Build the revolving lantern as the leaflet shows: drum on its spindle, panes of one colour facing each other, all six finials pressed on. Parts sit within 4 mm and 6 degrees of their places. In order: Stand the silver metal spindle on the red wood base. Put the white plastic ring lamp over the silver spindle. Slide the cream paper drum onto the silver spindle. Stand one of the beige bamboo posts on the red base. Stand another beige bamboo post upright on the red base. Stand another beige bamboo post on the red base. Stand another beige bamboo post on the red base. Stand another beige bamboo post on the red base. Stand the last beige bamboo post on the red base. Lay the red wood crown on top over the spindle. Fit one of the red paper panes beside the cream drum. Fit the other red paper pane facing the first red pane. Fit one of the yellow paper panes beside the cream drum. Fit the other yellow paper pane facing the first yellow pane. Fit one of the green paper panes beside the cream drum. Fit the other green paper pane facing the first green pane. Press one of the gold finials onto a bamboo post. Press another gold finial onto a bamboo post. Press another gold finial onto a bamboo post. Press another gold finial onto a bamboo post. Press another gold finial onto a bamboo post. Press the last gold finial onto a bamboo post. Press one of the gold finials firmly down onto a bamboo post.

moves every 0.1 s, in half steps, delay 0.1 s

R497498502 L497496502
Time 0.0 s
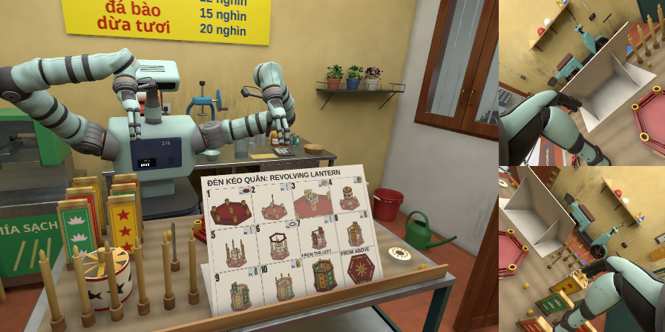C519 R423548448500600500539500408081t513490603i518589604m503589605e342518454 L521552467500600500461500592081t513510603i518411604m503410605e536549546

R497492502 L497492502
R497482502e499484506 L497482502e498482504
R496470505499500498500e495468511 L496470505e495464511
R495460506e495458513 L496456508499500498500e494454512
R495452506e498454514 L495450506e492452506
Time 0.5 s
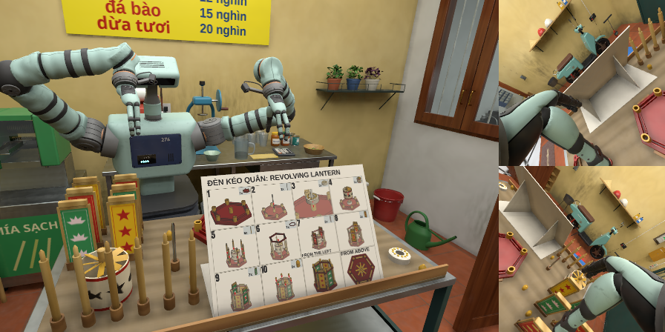C519 R423542448500600500539499408081t513490603i518589604m503589605e341512456 L521546468500600500461500592081t513510603i518411604m503410605e534542548

R497444502e500450517 L497444502e491448501
R497452500e499454513 L497450500e493452500
R499456498e500458510 L499456498e494456502
R500460500e500460507 L499460498e495458503
R498462501e500460507 L497460500e495460503
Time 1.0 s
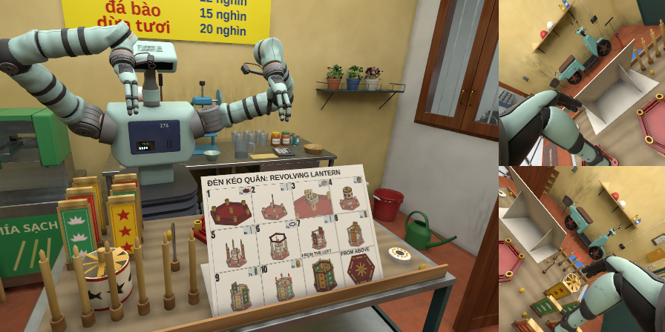C519 R423529449500600500539500408081t513490603i518589604m503589605e340499460 L521533468500600500461500592081t513510603i518411604m503410605e532528549

R496458501e499458508 L497458502e495458503
R496458501e499458508 L497458502e497458502
R497458502e500458507 L496458501e497458502
R498460501e501460504 L497458500e497458502
R497460500e501460504 L498458501e497458502
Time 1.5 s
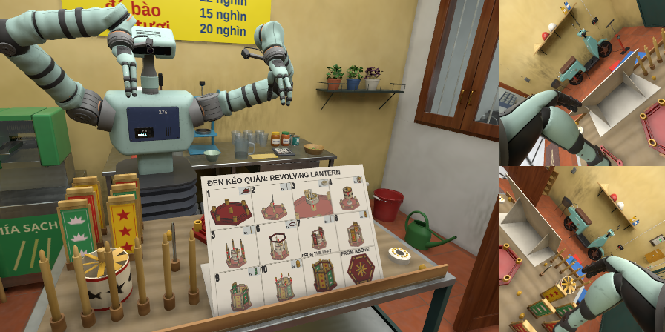C519 R423518449501600500539500408081t513490603i518589604m503589605e340487463 L521522468500600500461500592081t513510603i518411604m503410605e531516550

R497460500e501458504 L497460500e497458502
R498458501e502456506 L497458500e497456500
R497456500500500500500e502456506 L498456501e497456500
R497462500e501460502 L498462501e498460501
R498474501e500464497 L497472500e501464504
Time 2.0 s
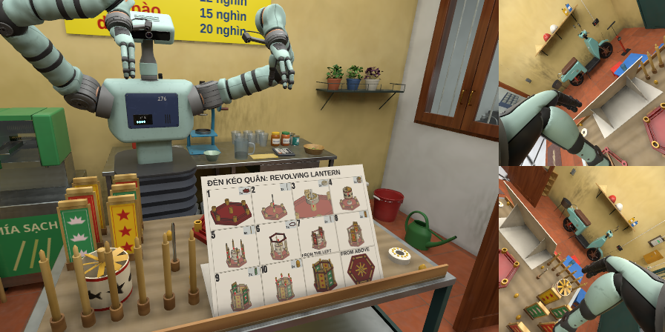C519 R423507448500600500539500408081t513490603i518589604m503589605e340475464 L521511468500600500461500592081t513510603i518411604m503410605e530504551

R497486500 L497486500
hold
hold
hold
hold
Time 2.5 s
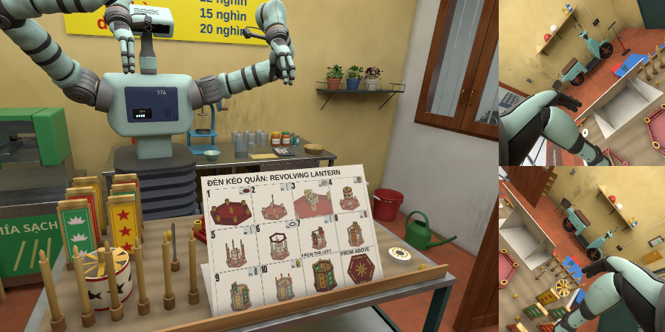C519 R423506448500600500539500408081t513490603i518589604m503589605e339473464 L521510467500600500461500592081t513510603i518411604m503410605e530501551

hold
B504500500
B515500500
B527500500
R504502485 B531500501
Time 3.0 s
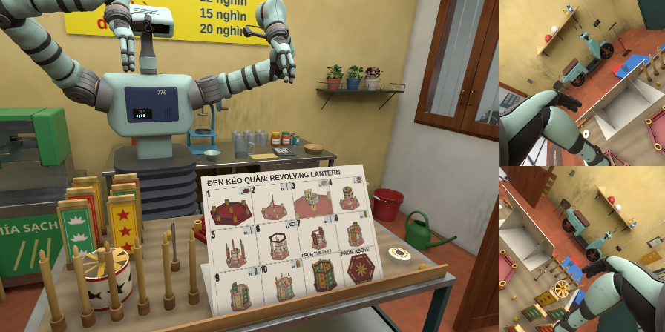C519 R424505445501600499539499408081t513490603i518589604m503589605e342473458 L522509464501600499461501592081t513510603i518411604m503410605e533501545

B524500501
L501500492501500502500
hold
hold
R486490529 L486490525498496501500 B500500500
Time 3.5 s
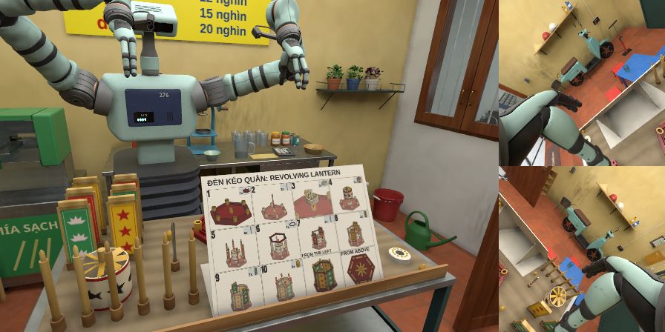C519 R428506436500600500539500408081t513490603i518589604m503589605e344472453 L526510456500600500461500592081t513510603i518411604m503410605e535501542

L497504490501492504500
L505514459501486509500
L506518454503482510500
L504514460501476512500
L496510471499472513500
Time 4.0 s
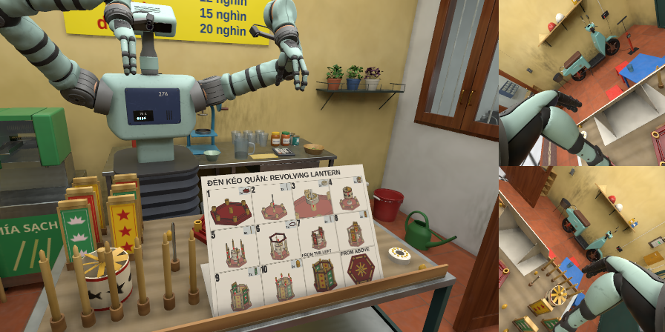C519 R429507434500600500539500408081t513490603i518589604m503589605e345473452 L526514449491600500448495585081t513510603i518411604m503410605e534501535

L493508483498472514500
L493506483498472514500
L497510475498470514500
L498516467499470513500
L502518462500472514500
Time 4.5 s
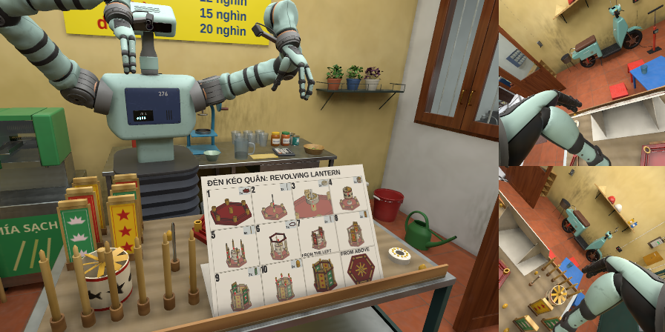C519 R428506437500600500539499408081t513490603i518589604m503589605e345473452 L525517442478597494427488567081t513510603i518411604m503410605e532501527

L503514463499472516500
L498510470498472514500
L494508477499472513500
L493508480499470513500
L494510477498470514500
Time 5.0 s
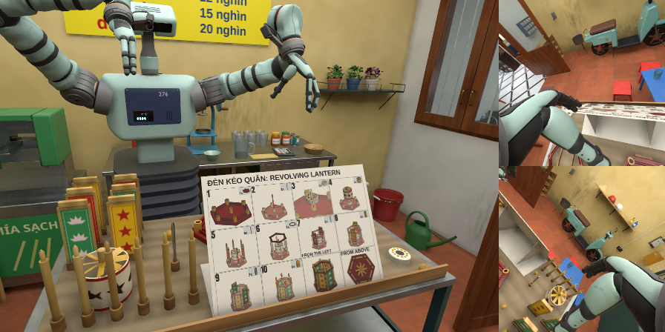C519 R428506436500600500539500408081t513490603i518589604m503589605e344473452 L526522432466593485413475543081t513510603i518411604m503410605e529501519

R497496502 L495512472498472514500
L497514468498472514500
L498516467500472514500
L497516468500472514500
L496514473498470514500
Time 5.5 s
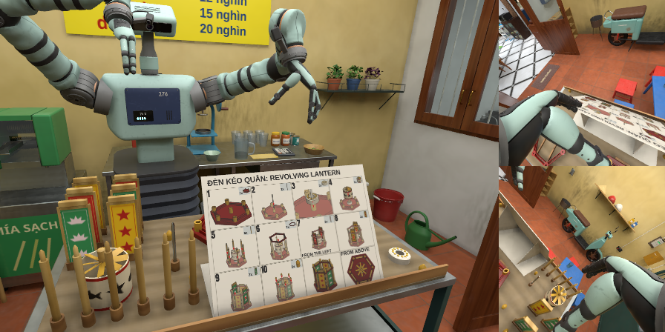C519 R428506436500600500539500408081t513490603i518589604m503589605e345473452 L525526423459588476409463521081t513510603i518411604m503410605e524502510

L494514477498470514500
L494512477499472513500
L497514475499472513500
L498514472499472516500
L495514472499472516500
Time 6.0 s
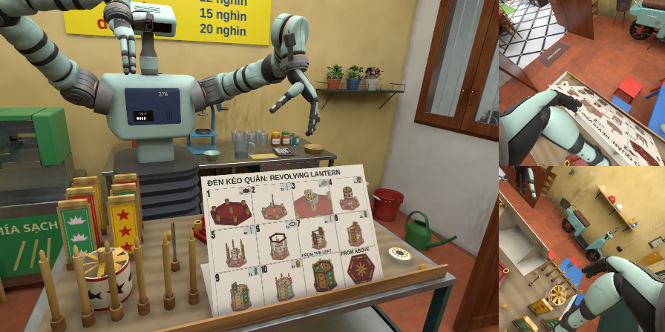C519 R428506436500600500539500408081t513490603i518589604m503589605e344473452 L525531415455581463413450496081t513510603i518411604m503410605e519503503

L495514476500474510500
L496510481499478508500
L498506487499484508500
L499502491499490506500
hold
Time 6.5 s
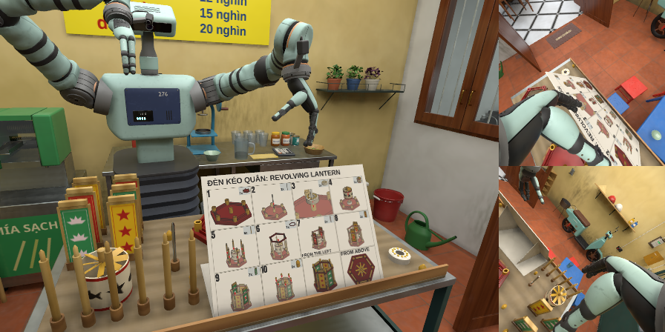C519 R428506436500600500539500408081t513490603i518589604m503589605e344473452 L525534409455577454421442481081t513510603i518411604m503410605e513505496

hold
hold
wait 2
L496494505
hold
L496496505
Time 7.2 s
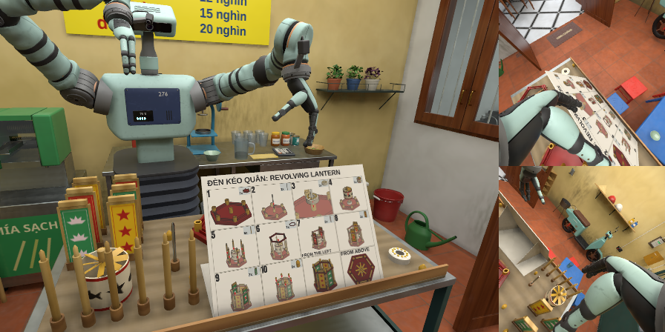C519 R428506436500600500539500408081t513490603i518589604m503589605e344473452 L525534409456577454420443481081t513510603i518411604m503410605e513505497

hold
hold
L502496513498500497500
L507494527495502493500
L513494542492504489500
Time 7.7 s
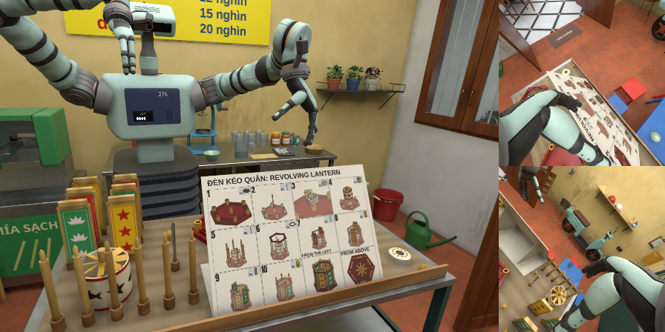C519 R428506436500600500539500408081t513490603i518589604m503589605e344473452 L526533412458577452418445483081t513510603i518411604m503410605e517504501

L517494554491504484500
L523492570489506481500
L528490581486508480500
L534494579487510478500
L540498570487510478500
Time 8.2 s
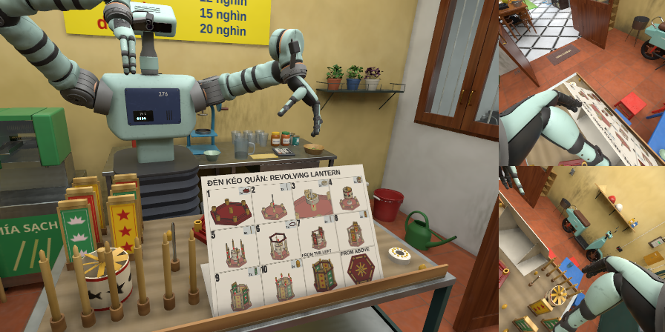C519 R428506436500600500539500408081t513490603i518589604m503589605e344473452 L532532430470578446409460493081t513510603i518411604m503410605e532504525

L547502562487508478500
L554504555487508478500
L565504547488508479500
L573504541488508479500
L573506541487506478500
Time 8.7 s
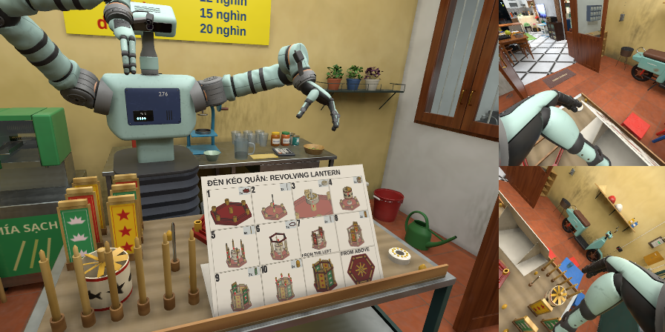C519 R428506436500600500539500408081t513490603i518589604m503589605e345473452 L552534445483576437402482506081t513510603i518411604m503410605e538507546

L566508541485506479500
L555508537486506480500
L545506532490506483500
L532502524494504487500
L520498515494502492500
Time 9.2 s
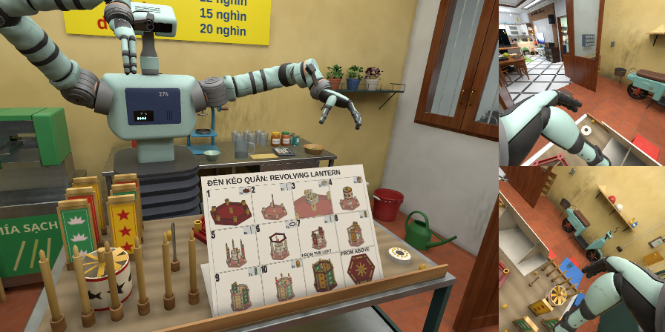C519 R428506436500600500539500408081t513490603i518589604m503589605e344473452 L566537454491571430401499512081t513510603i518411604m503410605e538509560

L509498509
hold
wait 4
L496496501
hold
hold
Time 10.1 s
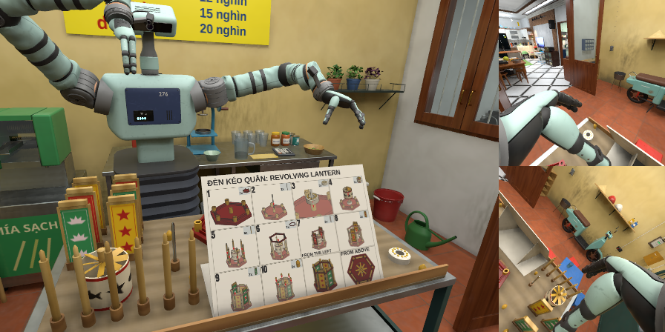C519 R428506436500600500539500408081t513490603i518589604m503589605e345473452 L567537454492571430401500512081t513510603i518411604m503410605e537509562

L496496501
hold
B500501500
B500509500
B500522500
B500536500
B500545500
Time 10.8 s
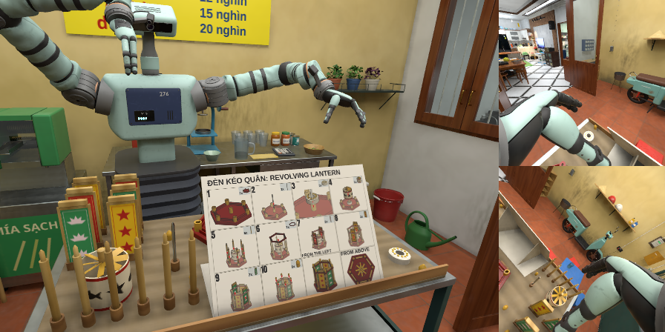C519 R431506437501600500539500408081t513490603i518589604m503589605e353473455 L570536455492571430401501512081t513510603i518411604m503410605e546509565

B500549500
B500545500
L494494499 B500536500
B500522500
hold
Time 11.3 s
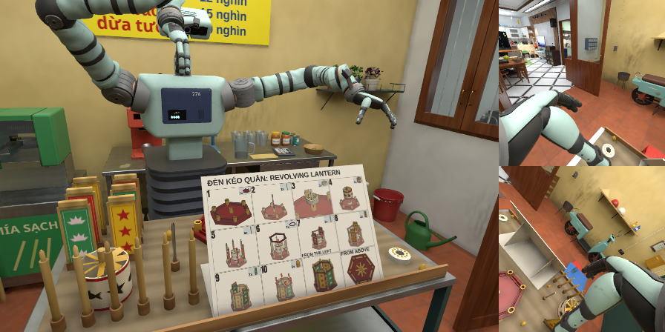C519 R459506449499600499539500408081t513490603i518589604m503589605e371473464 L597538467491570430401499512081t513510603i518411604m503410605e565509573

hold
hold
hold
hold
hold
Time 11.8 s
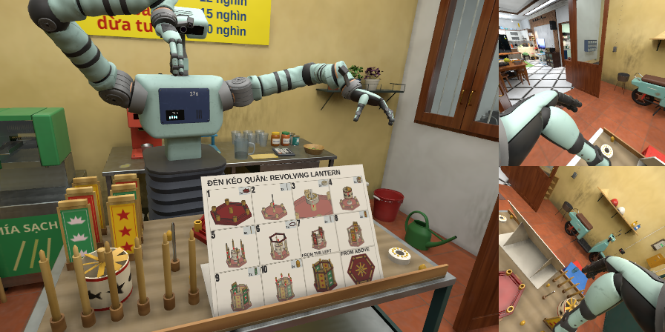C519 R455506447501600500539500408081t513490603i518589604m503589605e372473464 L593536465492571430401500512081t513510603i518411604m503410605e565509573

hold
hold
hold
hold
R494500502 L496498501
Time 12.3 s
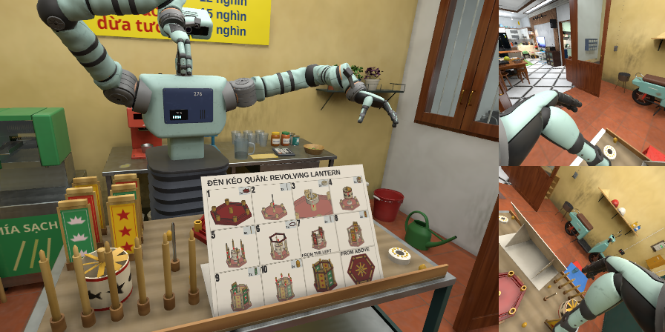C519 R456506447500600500539500408081t513490603i518589604m503589605e372473464 L594537465492571430401500512081t513510603i518411604m503410605e565509573

R502508503e507508500 L502510503e502518499
R505522504e504522499 L503524505e503536498
R502534503e500538497 L502536503e503548498
R498542501e501544494 L500542500e503552498
R494550499e501546492 L494546499500500500500e505554497
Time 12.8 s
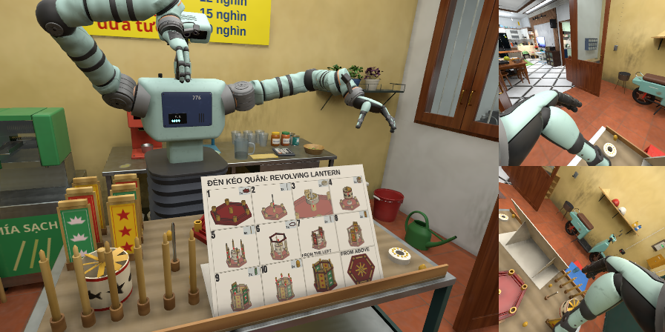C519 R457513448500600500539500408081t513490603i518589604m503589605e373480463 L595544466492571430401500512081t513510603i518411604m503410605e566518573

R493544497e501542494 L492540499e503548498
R494536499e504540495 L494534499e503544498
R497534502e504540495 L497534502e503542498
R498536504e503540493 L498536504e502542499
R497536502e503540493 L500536503e503542498
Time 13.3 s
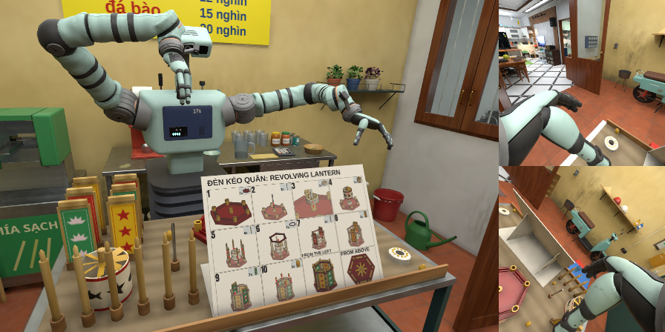C519 R456525447500600500539500408081t513490603i518589604m503589605e373492461 L594556465492571430401500512081t513510603i518411604m503410605e567531573

R497534500e503540493 L498534501e502540496
R497538500e503542490 L496536501e502542496
R496538501e503542490 L496534501e503542498
R495534503e501540492 L496534501e502538499
R496530505e503538493 L497530502e502536499
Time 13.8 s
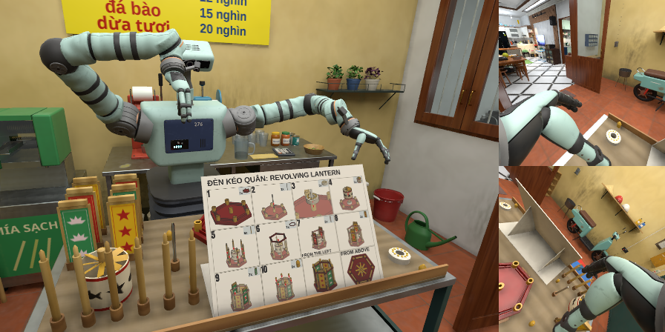C519 R457536447500600500539500408081t513490603i518589604m503589605e373503459 L595568465491571430401500512081t513510603i518411604m503410605e567542573

R496522505e504536495 L496520505e500534500
R496510505
R496500505
hold
hold
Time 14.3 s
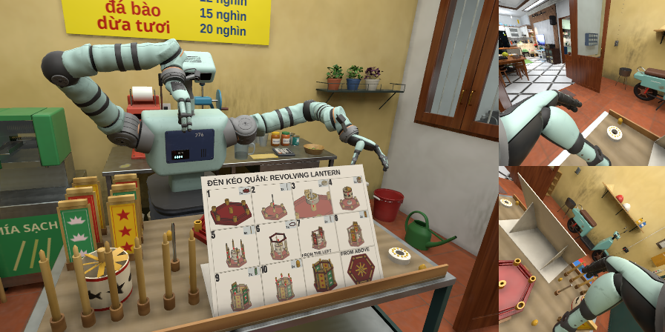C519 R457540448500600500539500408081t513490603i518589604m503589605e373507459 L595571466492571430401500512081t513510603i518411604m503410605e567545573

hold
hold
R496506488t500502501i500498501m500499500
R497514478500498500500t500509503i500495502m500497501
R497522468500496500500t500504501i500496501m500495500
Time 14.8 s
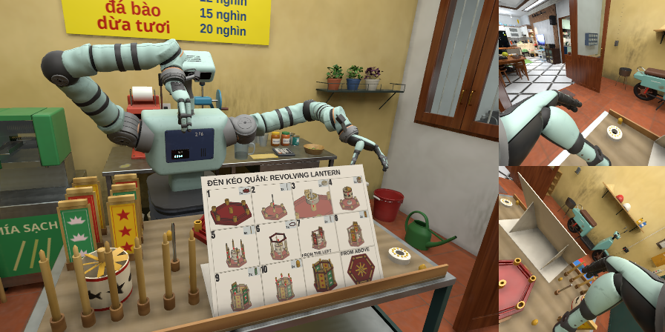C519 R456542446500600500539500408081t513491604i518588605m503589605e373509457 L595572466491571430401500512081t513510603i518411604m503410605e567546573

R497528458500494500500t500510502i500493502m500495500
R499534447500492500500t500501500i500501500m500500499
R499540437500492500500t500505500i500498499m500496500
R496544432499492498500t500506499i500494499m500491500
R493546431499492498500t500507499m500488500
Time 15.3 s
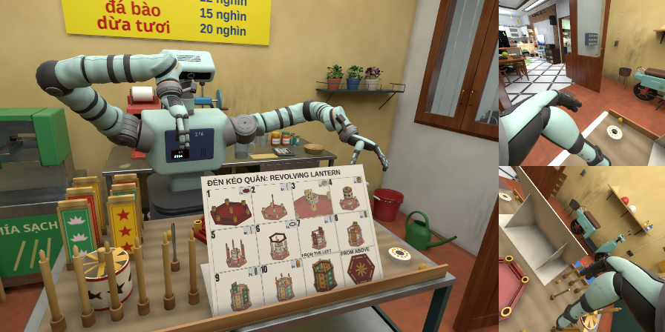C519 R457553429500600500546500411067t513501606i518579607m503582605e371517451 L595572466491571430401500512081t513510603i518411604m503410605e567545573

R493546431499492498500t500506499m500488500
R494546433499492498500t500508500i500495499m500494500
R493546434500492500500t500509500i500491500m500495500
R494548436500492500500t500510500i500490500m500495500
R497556451i500490500m500495500
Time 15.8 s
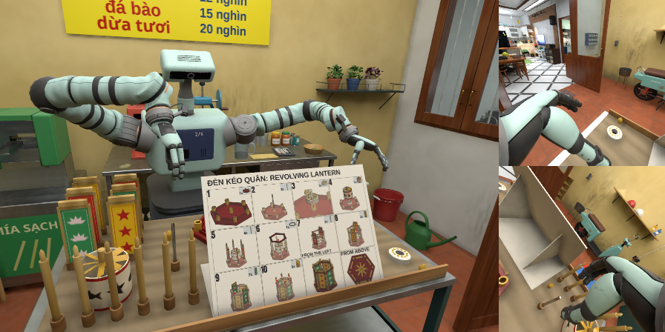C519 R457565412500600501552501415046t513511605i518569606m503570605e371527445 L594572466491571430401500512081t513510603i518411604m503410605e567545573

R498564467497496500500t500503500i500495500m500495500
R498560484t500503500i500496500m500495500
R498552497499500498500t500503500i500497500m500495500
R497542502t500501499i500497499m500497500
R497530502t501508498i500494498m500497499
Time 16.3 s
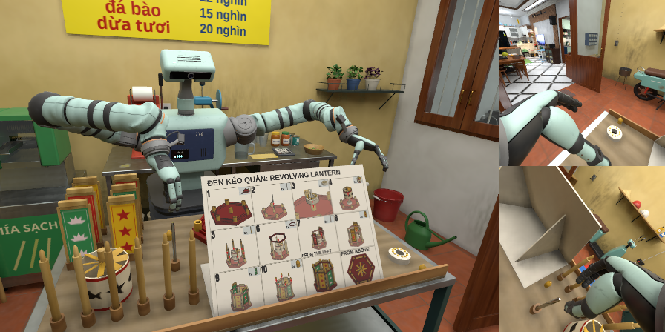C519 R457581405500600500554500416031t513518605i518561606m504562605e371534442 L594572466491571430401500512081t513510603i518411604m503410605e567545573

R498514501t500501500i500500499m500498500
Ri500501500
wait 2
R497498502
L497496502
R497496502
